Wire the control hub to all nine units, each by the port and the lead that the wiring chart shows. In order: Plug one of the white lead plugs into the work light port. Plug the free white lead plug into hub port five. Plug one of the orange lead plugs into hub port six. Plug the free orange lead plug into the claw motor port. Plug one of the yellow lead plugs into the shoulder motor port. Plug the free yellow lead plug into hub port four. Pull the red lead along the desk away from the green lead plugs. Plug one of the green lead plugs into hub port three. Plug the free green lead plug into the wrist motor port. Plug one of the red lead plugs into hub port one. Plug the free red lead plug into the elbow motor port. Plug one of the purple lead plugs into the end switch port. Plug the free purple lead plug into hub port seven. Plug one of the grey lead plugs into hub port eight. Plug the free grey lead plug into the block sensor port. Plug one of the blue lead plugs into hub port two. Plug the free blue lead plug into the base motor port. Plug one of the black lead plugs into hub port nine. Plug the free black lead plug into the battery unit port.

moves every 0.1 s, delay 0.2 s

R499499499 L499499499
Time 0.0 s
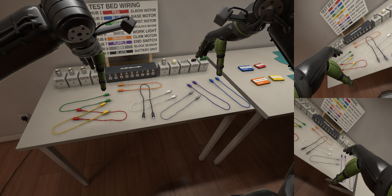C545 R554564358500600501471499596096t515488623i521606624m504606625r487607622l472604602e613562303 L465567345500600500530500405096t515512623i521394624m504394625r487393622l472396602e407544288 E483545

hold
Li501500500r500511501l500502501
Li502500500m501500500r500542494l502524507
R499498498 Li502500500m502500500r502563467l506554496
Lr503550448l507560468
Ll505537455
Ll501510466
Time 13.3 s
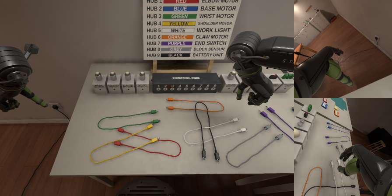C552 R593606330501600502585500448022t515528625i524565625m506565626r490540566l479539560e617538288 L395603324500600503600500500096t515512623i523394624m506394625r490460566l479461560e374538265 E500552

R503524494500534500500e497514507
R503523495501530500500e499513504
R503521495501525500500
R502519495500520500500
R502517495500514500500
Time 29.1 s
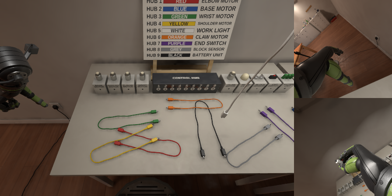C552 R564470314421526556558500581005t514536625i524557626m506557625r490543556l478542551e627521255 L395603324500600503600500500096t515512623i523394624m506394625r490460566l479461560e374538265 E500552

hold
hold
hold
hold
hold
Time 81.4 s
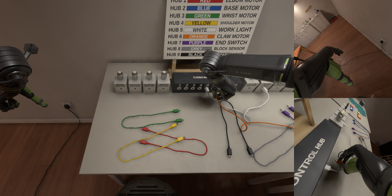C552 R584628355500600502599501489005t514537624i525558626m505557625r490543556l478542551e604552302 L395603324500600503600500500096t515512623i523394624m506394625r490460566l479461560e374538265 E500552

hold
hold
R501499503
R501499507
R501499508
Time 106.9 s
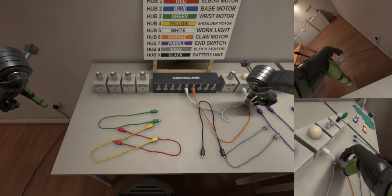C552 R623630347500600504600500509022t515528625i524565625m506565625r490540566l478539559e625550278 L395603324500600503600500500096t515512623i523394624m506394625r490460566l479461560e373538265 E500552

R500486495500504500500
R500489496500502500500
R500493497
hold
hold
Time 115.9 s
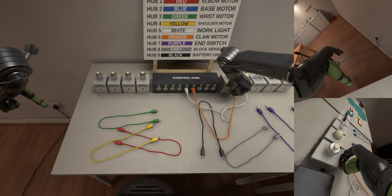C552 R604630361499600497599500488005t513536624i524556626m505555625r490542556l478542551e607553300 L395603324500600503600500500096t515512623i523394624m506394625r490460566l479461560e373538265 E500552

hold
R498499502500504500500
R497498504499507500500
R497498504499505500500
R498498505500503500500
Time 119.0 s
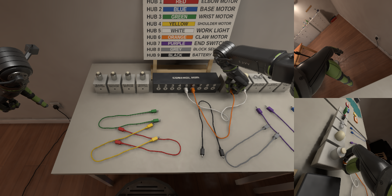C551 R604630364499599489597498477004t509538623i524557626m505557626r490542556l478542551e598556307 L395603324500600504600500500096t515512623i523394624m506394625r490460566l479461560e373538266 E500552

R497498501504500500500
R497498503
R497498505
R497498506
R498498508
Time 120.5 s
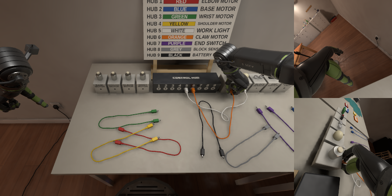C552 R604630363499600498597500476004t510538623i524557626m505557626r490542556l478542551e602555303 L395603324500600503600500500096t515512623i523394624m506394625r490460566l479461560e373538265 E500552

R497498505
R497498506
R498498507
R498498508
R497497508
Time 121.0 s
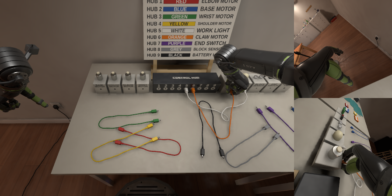C552 R604630364500600499597500476004t509538623i524557626m505557626r490542556l478542551e602555304 L395603324500600504600500500096t515512623i523394624m506394625r490460566l479461560e373538266 E500552

hold
R498497505
R498497505
hold
hold
R499497502500495500500e501494500
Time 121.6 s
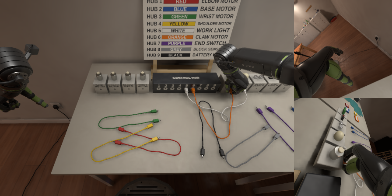C552 R604630365500600499597500476004t510538623i524557626m505557626r490542556l478542551e602555304 L395603324500600504600500500096t515512623i523394624m506394625r490460566l479461560e373538266 E500552

R501496499499491501500
R501496497499492501500
R501497496500494500500
hold
hold
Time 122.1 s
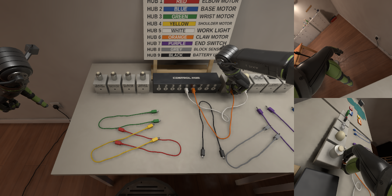C552 R604630363499600498599500487004t512538623i525557626m505556626r490542556l478542551e605553301 L395603324500600503600500500096t515512623i523394624m506394625r490460566l479461560e373538265 E500552

R501498498500499500500
hold
Rt506527488 L502499499t500495501i500508501m500506500
R501498499t505519493i497488496m500492495r500499502l501499502 L509500498t500488501i500515501m500512500
R501498500t503503499i499499499m501502498r500498506 L517501498500501500500t500487501i500514500m500512500
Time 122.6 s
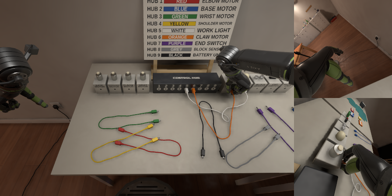C552 R604630363499600498599500488004t512537623i525557626m505556626r490542556l478542551e605552301 L395603324500600503600500500096t515511623i523397625m506395625r490460566l479461560e374538265 E500552

Rt503492501i500508500m501509499r500497506l501497506 L526501497500504500500t500487500i501511500m500512500
Rt503491501i500510500m501509500r500499507l501498507 L535502497500507500500t500488500i501512500m500512500
R501498500t503491500i499507499m500507500l500499505 L544504497500510500500t500487500i500513500m500512500
R500497499t501496500i499502499m500502500r500501503 L550505497500513500500t500488500i500512500m500512500e522488533
R500492499t500499500l500500501 L554505496500515499500t500489500i500512500m500512500e528487536
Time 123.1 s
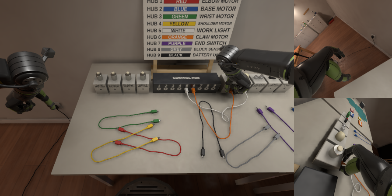C552 R604629364500600498599500488022t515529624i524566626m507565625r490540565l479539558e605552301 L411605323500600504599500490057t515490624i524420625m506416625r490460566l479461560e379535275 E500552

R500485499t499501500i500499500 L556505495500517499500t500490500i500511500m500512500
R500478497 L557505495500519499500t500491500i500505500m500511500
R500474494500499500500 L557506495500519500500t500492500i500504500m500505500
R502470485501498500500 L557506496500520500500t500497500m500504500
R504468473502497500500 L556506496499521499500i500501500m500501500e545497530
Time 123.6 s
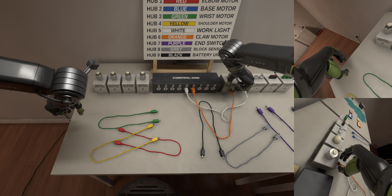C552 R604621362499600498599500489022t515528624i524565625m506566625r490541566l479539559e607548299 L442608321501600504591501458026t515475625i524433625m506433625r490460566l479461560e398530296 E500552

R505471460502496500500 L556505495500520499500t500496499i499503499m500504499r500500499l500500499
R506477451502495500500 L556504496500520499500t500498500i499500500m501500500r500499500l501500500
R506484450502496500500 L556506496500519499500i500499500
R505489454501496500500 L555506496500518499500m500499500
R504492460500497500500 L552508497500516499500
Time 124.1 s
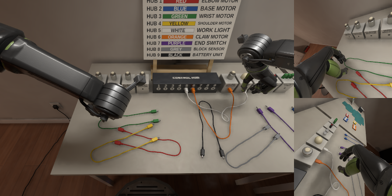C552 R607607342500600503600501496022t515528624i524565625m506566625r490541566l479539559e623542280 L473612320502600502569500427021t515471624i523435625m507435625r490460566l479461560e424530311 E500552

R503493466500498500500 L547510497500514499500
R502494473 L539514497500512499500
R501495480 L530517497500509499500
R500497489 L520518498501506499500
L511519499501504500500
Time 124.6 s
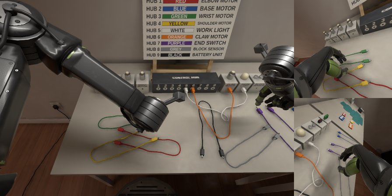C552 R609604325499600504600501500022t515528624i524565625m506566625r490541566l479539559e630545265 L498619319503600501549500413022t515472625i524434625m506435625r490459566l479461560e445536316 E500552

L505516499500502500500
R499499499 L501510499
L499505499
hold
hold
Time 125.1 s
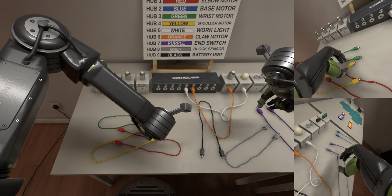C552 R609604324499600503600501500022t515528624i524565625m506566625r490541566l479539559e631545264 L501627318503600502545500411022t515472625i524434625m506435625r490459566l479461560e449542317 E500552

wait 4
R498498499 L498499500
hold
hold
hold
L506500502
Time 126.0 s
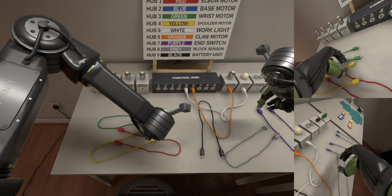C552 R609604324499600503600501500022t515528624i524565625m506566625r490541566l479539559e630545264 L501627319503600502545500411022t515472625i524434625m506435625r490459566l479461560e449542317 E500552

L513501505
L518502506e514509500
L521503507e512517501
L522503508e511522501
L521503508501500499500e511525500
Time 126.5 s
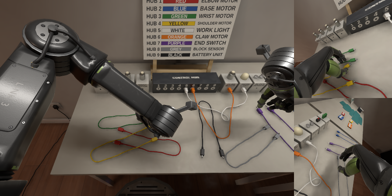C552 R609604324499600503600501500022t515528624i524565625m506566625r490541566l479539559e630545264 L508628322503600501545500411022t515472625i524434625m506435625r490459566l479461560e454546317 E500552

Re499497501 L521503508e511523500
L521504507e513521498
L518507507e512525497
L514512505e508525497
L506512502e505521497
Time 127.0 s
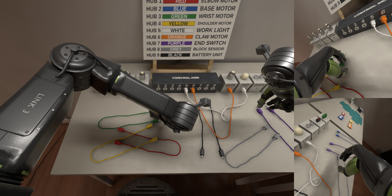C552 R609604324499600503600501500022t515528624i524565625m506566625r490541566l479539559e630544264 L520631327503600502546500411022t515472625i524434625m506435625r490459566l479461560e460559317 E500552

L501509500e500516498
L495505498e495512499
L491501496e492509500
L489499495e493501501
L489499495e493494502
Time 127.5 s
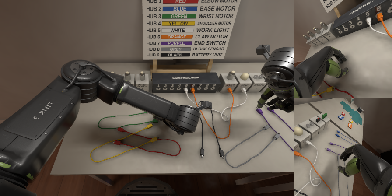C552 R609604324499600503600501500022t515528624i524565625m506566625r490541566l479539559e630544264 L520635327503600502546500411022t515472625i524434625m506435625r490459566l479461560e458567316 E500552

L489499495
L489499495
L489499495
L489499495
L488499495
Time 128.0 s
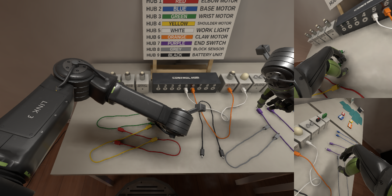C552 R609604324499600503600501500022t515528624i524565625m506566625r490541566l479539559e630544264 L514636324503600502546500411022t515472625i524434625m506435625r490459566l479461560e454565317 E500552

L489499496
L489499497
L488499497
L488499496
L488499496
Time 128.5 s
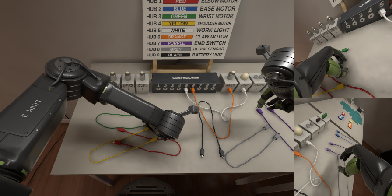C552 R609604324499600503600501500022t515528624i524565625m506566625r490541566l479539559e630544264 L509636323503600502545500411022t515472625i524434625m506435625r490459566l479461560e449565317 E500552

L489499496
L489499496
L491500496
L492501496
hold
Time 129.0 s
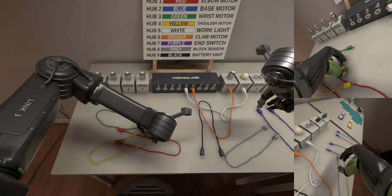C552 R609604324499600503600501500022t515528624i524565625m506566625r490541566l479539559e630544264 L503636321503600502545500411022t515472625i524434625m506435625r490459566l479461560e445564317 E500552

L497500499
hold
L499499499
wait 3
L499500499
hold
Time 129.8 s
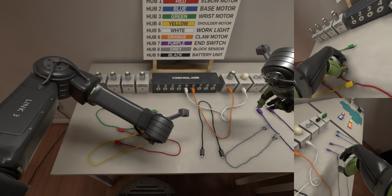C552 R609604324499600503600501500022t515528624i524565625m506566625r490541566l479539559e630544264 L502636320503600502546500411022t515472625i524434625m506435625r490459566l479461560e444564317 E500552

hold
hold
L499500499
L499501499
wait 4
Lm500500501
hold
L499500499
L499498499
L499493499m501499500
L499487499
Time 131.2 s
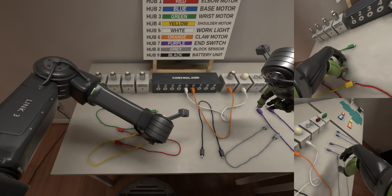C552 R609604324499600503600501500022t515528624i524565625m506566625r490541566l479539559e630544264 L502636321503600502545501411022t515472625i524434625m506435625r490459566l479461560e444564317 E500552

L497484498
L494485497m499500500
L494489497
L495492498
L497495498
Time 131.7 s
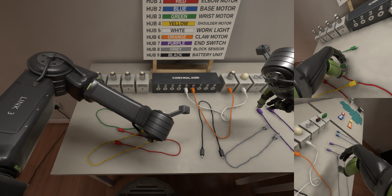C552 R609604324499600503600501500022t515528624i524565625m506566625r490541566l479539559e630544264 L501630320503600502545500411022t515472625i524434625m506434625r490459566l479461560e441560318 E500552

hold
hold
hold
L499490499
L497480499500499500500
Re500501500 L491472500500496500500e495475500
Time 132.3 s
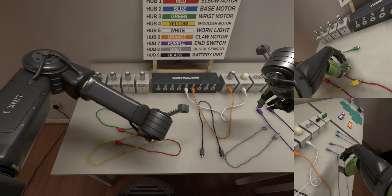C552 R609604324499600503600501500022t515528624i524565625m506566625r490541566l479539559e630545264 L500627319503600502546500411022t515472625i524434625m506434625r490459566l479461560e441559318 E500552

L482468500500493500500e493460498
L466469501500489500500e480454494
L452474501500486501500e471449488
L443483502500483501500e462459485
L439490502499481500500e454480482
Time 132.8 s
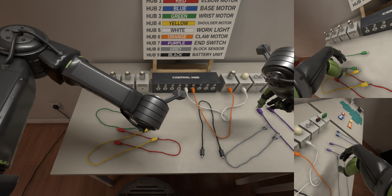C552 R609604324499600503600501500022t515528624i524565625m506566625r490541566l479539559e630545264 L486612320503600503559501419022t515472625i524434625m506434625r490459566l479461560e431537315 E500552

L438493503499480500500
L438495502500480501500
L439495502500479501500
L439495502500479500500
L439495502500479500500
